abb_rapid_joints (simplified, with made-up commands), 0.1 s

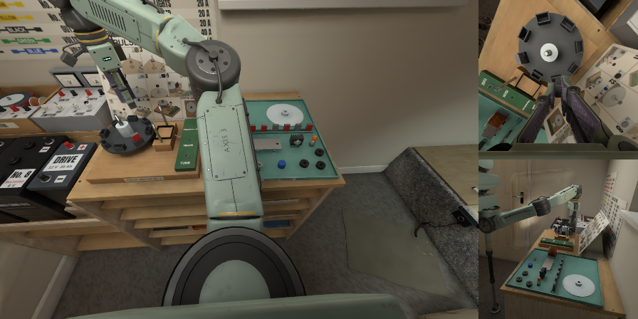R joints 2 114 -84 62 109 -106 118, 733 318 176, -1 0 -100, 80 59 -1, 9. Torso joints 565. Base. Head -3 52. Camera 231 -4 468, 62 -4 -78, -6 -100 0
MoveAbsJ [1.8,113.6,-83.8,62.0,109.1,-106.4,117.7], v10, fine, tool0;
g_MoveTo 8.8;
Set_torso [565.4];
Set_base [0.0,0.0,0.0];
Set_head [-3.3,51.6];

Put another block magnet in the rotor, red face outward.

MoveAbsJ [-5.8,111.4,-86.3,56.1,106.1,-104.9,113.2], v400, fine, tool0;
g_MoveTo 0.0;
Set_base [0.0,-0.1,0.0];
Set_head [-3.1,51.5];
